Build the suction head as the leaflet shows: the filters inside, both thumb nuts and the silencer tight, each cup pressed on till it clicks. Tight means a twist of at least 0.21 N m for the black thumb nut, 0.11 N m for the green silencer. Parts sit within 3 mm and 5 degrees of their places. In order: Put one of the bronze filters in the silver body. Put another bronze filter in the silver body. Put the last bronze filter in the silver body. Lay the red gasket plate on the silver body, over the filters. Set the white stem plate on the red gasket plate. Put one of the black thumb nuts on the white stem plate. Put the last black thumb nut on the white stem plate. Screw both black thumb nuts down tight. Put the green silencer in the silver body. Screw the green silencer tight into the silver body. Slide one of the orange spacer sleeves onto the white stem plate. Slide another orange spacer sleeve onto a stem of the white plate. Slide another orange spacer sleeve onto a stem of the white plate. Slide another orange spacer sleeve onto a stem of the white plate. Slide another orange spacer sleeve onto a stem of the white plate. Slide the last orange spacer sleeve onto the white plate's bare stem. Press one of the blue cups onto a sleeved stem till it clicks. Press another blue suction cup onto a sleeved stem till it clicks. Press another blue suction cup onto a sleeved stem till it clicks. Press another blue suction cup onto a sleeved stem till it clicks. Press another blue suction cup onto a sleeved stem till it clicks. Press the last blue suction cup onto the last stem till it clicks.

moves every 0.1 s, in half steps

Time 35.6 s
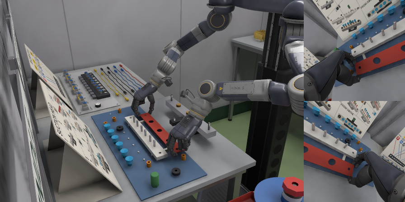C526 R488651524498600499404497472037t515519624i524573625m507569624r490542560l478541554e528605610 L521651452498600499583502556037t515480624i524425625m507430624r490458559l478459553e605582419

R526442512 L527442514e510472488
R546430523e493480517 L546428523500498500500e518466485
R562428530 L564428530e524470486
R573436534 L573436536e526476487
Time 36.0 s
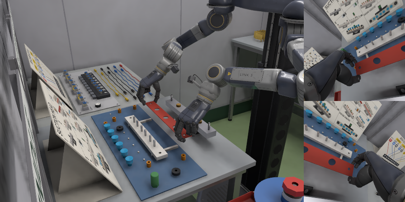C526 R496636528497600498404497472037t515519624i524574625m507569624r490542560l478541554e527601614 L530636456497600499582503557037t515480624i524425625m507430624r490458559l478459553e609576416

R577446538 L579448537e527482489
R579458537502498500500 L582458539e521484492
R575480536 L577478538
R566500531 L566500531
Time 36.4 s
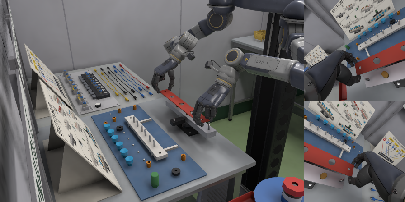C526 R513627536497600499404496471037t515519624i524574625m507569624r490542560l478541554e530601618 L547627464497600499582503557037t515480624i524425625m507430624r490458559l478459553e615573415

R544516521 L542516521
R520522509 L520522511
R507516503 L507516503
hold
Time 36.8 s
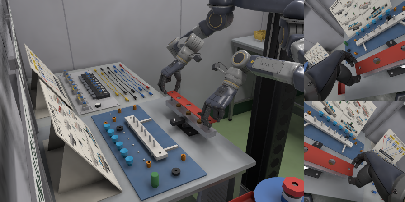C526 R518630538497600499404497471037t515519624i524574625m507569624r490542560l478541554e534603621 L553630467498600499582503557037t515480624i524425625m507430624r490458559l478459553e616576415

R502500500500500498500
hold
hold
hold
R500500502
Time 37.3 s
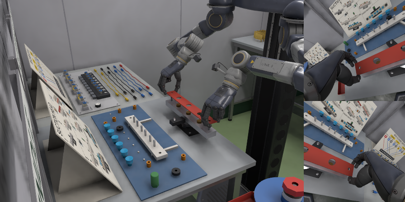C526 R518630538498600499404498471037t515519624i524574625m507569624r490542560l478541554e534604621 L553631467498600499582502557037t515480624i524425625m507430624r490458559l478459553e616576415

R500504502 L502502502
R500508502 L503504504
R502508502 L503506504
R502508500 L502508502
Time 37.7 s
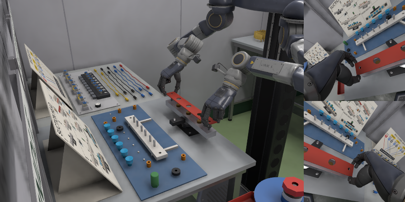C526 R518632538498600499404498471037t515519624i524574625m507569624r490542560l478541554e535604622 L553632467498600499582502557037t515480624i524425625m507430624r490458559l478459553e616577415

R502508500 L502508500e500498500
R502510502 L502508500e498496500
R502510502 L502510502
R502508500 L500508502
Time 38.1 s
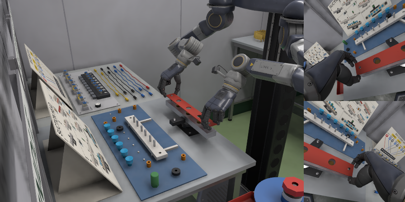C526 R518634538498600499404498471037t515519624i524574625m507569624r490542560l478541554e536604623 L553634467498600499582502557037t515480624i524425625m507430624r490458559l478459553e616577415

R502504500 L500504502t502494499m500501500
hold
L502500502
hold
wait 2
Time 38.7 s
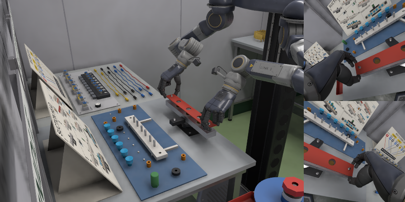C526 R518635538498600499404498471037t515519624i524574625m507569624r490542560l478541554e536604623 L553635467498600499582502557036t515479624i524425625m506431624r490458559l478459553e616577415

R502502500 L502500500
R500504500 L502504500
R500506502 L502508502
R502508502e499494504 L502508502
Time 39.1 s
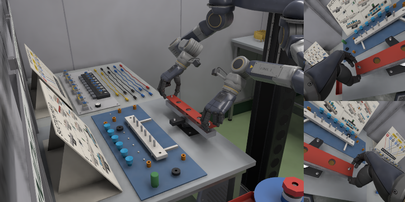C526 R518636538498600499404498471037t515519624i524574625m507569624r490542560l478541554e536604623 L553636467498600499582502557036t516479624i524425625m506431624r490458559l478459553e616578416

R502510502 L500508500
R502510500t502505499r499500499l500500499 L500510500
R502510500 L502510502
R502510502 L502510502
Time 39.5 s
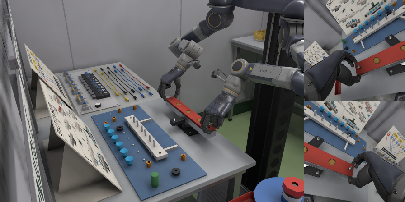C526 R518639538498600499404498471037t515519624i524573625m507569624r490541559l478541553e536604624 L553638467498600499582502557036t516479624i524425625m506431624r490458559l478459553e617579416

R502510502 L502508502
L502506502
R502502500
hold
hold
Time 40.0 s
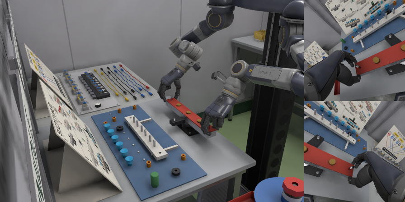C526 R518640538498600499404498471037t515519624i524573625m507569624r490541559l478541553e537604624 L553639467498600499582502557036t516479624i524425625m506431624r490458559l478459553e617580416

hold
R502498502t501503500i500497500 Lt500497500i499503500
R502496502t500501500i500500501 Lt501500500i500501500
Rt500498500i500502500m500502500 L502496500t500502500i500499500m500498500
R502492500t500497500i500503499m500503500 L502490500t500503500i500497500m500497500
R500476500t500496500i500504499m500505500 L500474500t500504500i500496500m500495500
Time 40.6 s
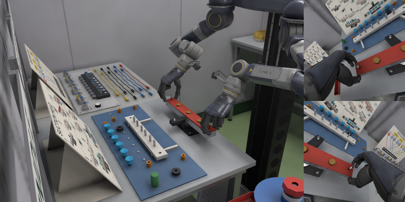C526 R518639538498600499404498471041t515517624i524575626m507570624r490541559l478541553e537604624 L553638467498600499582502557040t515481624i524423626m507429624r490458559l478459553e617579416

R495460497500498500500t500493500i500507500m500511500r500500502l500500501 L494460499500502500500t500507500i500493500m500490500r500500502l500500501e493478495
R473446486500496500500t500495500m500510501r500498503l501499504 L472446491500504500500i500496500m500491501r500501504l500501504e487464492
R449440472502494500500r501498503 L446440479500506500500r500501505
R426458458502494500500r500499503l501499504e448474458 L418458469500508498500r500501504l501501503
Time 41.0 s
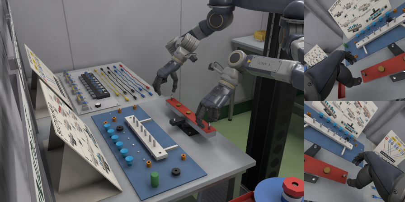C526 R512628535498600499405498468055t515511624i524582626m507581625r490540562l479540557e530602618 L546628465498600499584502555054t515488624i524418626m507419625r490459563l478460557e614573415

R412484448500492500500m500501500r500500502e455472463 L402486462500508498500m500499500r500500502l501501503
R406506447500492500500r500500502e466480465 L398508460502508500500r500500502l500500501
R408520447500492500500r500500502l500500501e472486464 L400520462502510500500l500500501
R410530448498492500500e475490462 L403530464500510500500
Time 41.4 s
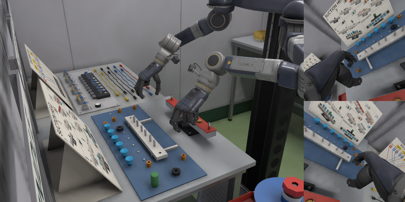C526 R492628523500600500407500463056t515511624i524582626m507582625r490540565l479539559e522597610 L524628456500600500587500549055t515488624i524418626m507418625r490460566l478461559e606570416

R413540452498492500500e479494461 L407540465498508502500
R426544460500494500500r500501501e486498464 L422544469500508502500
R442542469500496502500e491500469 L439544474500506500500
R464536482498496502500 L463538484498504500500
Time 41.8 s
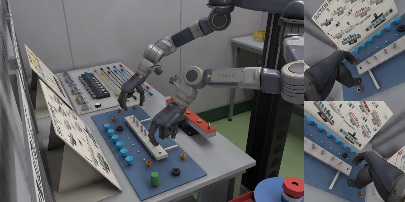C526 R475637514501600500409501458056t515511624i524582626m507582625r490540566l479539559e518595601 L506637449501600501590499544055t515489624i524418626m507418625r490460566l479461559e597573420

R483528493 L483528493
R496516499 L498516498500502502500
hold
hold
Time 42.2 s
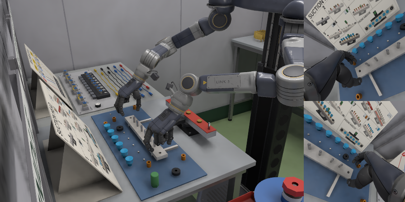C526 R473641512500600500410500457056t515511624i524582626m507582625r490540566l479539559e518597600 L503641448500600500590500543055t515489624i524418626m507418625r490460566l479461559e596576421

hold
hold
hold
R502512502 L500510502
R502524502 L498524500
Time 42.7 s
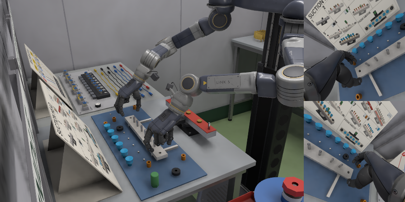C526 R473642512500600500410500457056t515511624i524582626m507582625r490540566l479539559e518597600 L503642448500600500590500543055t515489624i524418626m507418625r490460566l479461559e596576421

R502532502 L500532500
R504534501 L500534500
R502526502 L502526500
R502518502 L502516500e494504503
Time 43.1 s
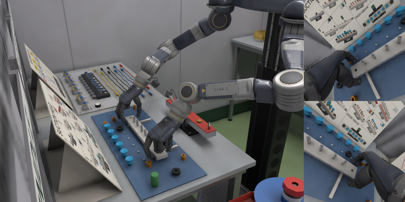C526 R473649512500600500410500457056t515511624i524582626m507582625r490540566l479539559e520600600 L503649448500600500591500542055t515489624i524418626m507418625r490460566l479461559e596580422

Re497498496 L502508500
hold
hold
hold
Rt500506500i500495500m500495500 L502498502t500495500i499505500m500505500
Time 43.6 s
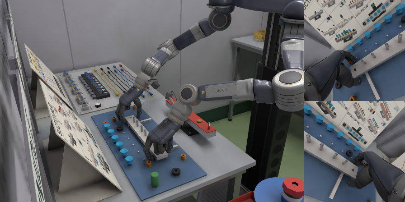C526 R473650512500600500410500457056t515511624i524582626m507582625r490540566l479539559e520600600 L503650448500600500590500543055t515489624i524418626m507418625r490460566l479461559e595580422

hold
Ri500495500m500495500 Lt500495500i500505500m500505500
Rt500504500i500495500m500495500 Lt500496500i500505500m500505500
Rt500504500i500495500m500495500 Lt500496500i500505500m500505500
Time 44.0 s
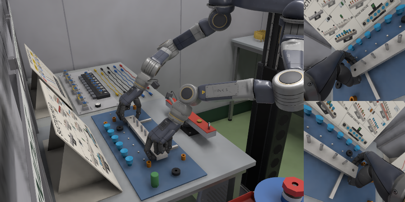C526 R473650512500600500410500457044t515517624i524576626m507576625r490540566l479539559e520600600 L503650448500600500590500543044t515483624i524424626m507424625r490460566l479461559e595580422

Ri500494500m500495500 Li500506500m500505500
Rt500502500i500498500m500499500 Lt499500500i500501500m500501500
Rt501510499i499496499m500496499r500500498l500500499 Lt500492499i500504499m500503499r500500499
Rt501518497i499492498m499493498r500500497l500500497 Lt501484497i499507498m499506498r500500497l500500497
Rt501520496i499491498m499491497l501500497 Lt502479496i499510498m499509497l501500497
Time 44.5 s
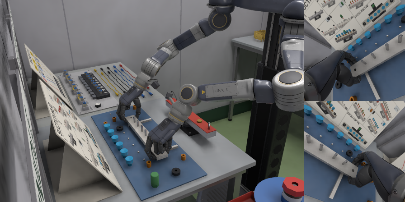C526 R473650512500600500410500457040t515519624i524573625m506574625r490540564l478539558e520600600 L503650448500600500590500543040t515482624i524427625m506427625r490460565l478461558e595580422

R502490502t501521496i499489498m499489497r500500497 L502490502r500500497
R502476502r500500497l501501498 L504474501t502479496i499511498m500510497r500500497l501499498
R515458508l500500498 L515458508l501499498
R538446518t502521495m500490497r500500497l500500498 L537446516r500500497l500500498
